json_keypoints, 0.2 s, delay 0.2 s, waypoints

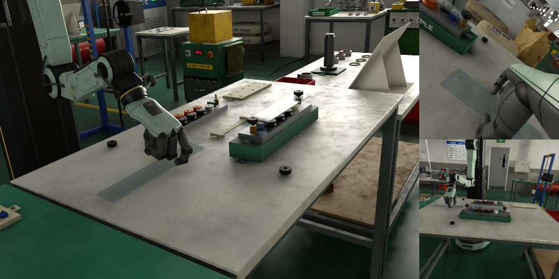R 566 -22 13, -2 0 -100, 100 3 -2, 30, tips 22 22 131, 22 90 131, 8 54 77, -13 52 68. Base. Camera 1269 -639 435, -63 69 -37, 76 65 -6
{"arm": {"points": [567.9, -22.7, 132.6, 540.4, -23.3, 13.1, 590.8, -21.7, 12.2], "thumb": [22.4, 22.3, 130.8], "index": [21.6, 89.9, 131.3], "middle": [7.8, 53.9, 76.7], "ring": [-13.4, 51.6, 68.2]}, "base": [0.0, 0.0, 0.000]}

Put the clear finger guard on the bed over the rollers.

{"arm": {"points": [568.1, -22.8, 139.2, 548.1, -23.1, 19.6, 583.4, -22.0, 18.9], "thumb": [22.6, 28.4, 129.0], "index": [22.6, 84.9, 130.3], "middle": [7.8, 53.7, 75.8], "ring": [-13.4, 50.8, 69.6]}, "base": [0.7, 0.0, 0.000]}
